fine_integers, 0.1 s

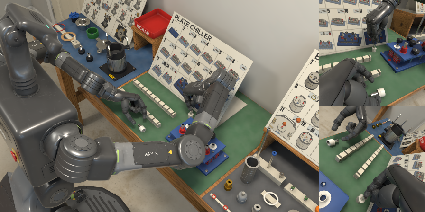R 559 -93 67, 0 0 -100, -22 98 0, 0, tips 15 60 116, 22 44 123, 5 41 120, -10 43 56, -22 42 51. L 367 -5 49, -4 -65 -76, -100 7 -1, 18, tips 15 -24 125, 15 -71 126, 6 -43 74, -10 -40 66, -21 -39 60. Base. Camera -105 -747 1103, 41 53 -75, 79 -61 0
55852,-9337,6667,3458,-31198,-66,0,1450,6003,11602,2228,4416,12322,498,4073,12010,-988,4300,5564,-2154,4160,5073,36721,-461,4903,17419,-18703,6469,1838,1492,-2360,12462,1542,-7068,12557,628,-4328,7387,-957,-4031,6600,-2122,-3935,5954,0,0,0

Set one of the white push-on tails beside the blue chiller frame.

55853,-9336,6665,3461,-31197,-65,2,1676,6004,11598,2079,4023,12143,509,4123,12050,-997,4224,5598,-2101,4078,5119,36551,-1378,4002,17359,-18747,6318,1829,1510,-2356,12467,1533,-7072,12558,625,-4335,7405,-958,-4035,6611,-2097,-3963,5920,-2,0,0
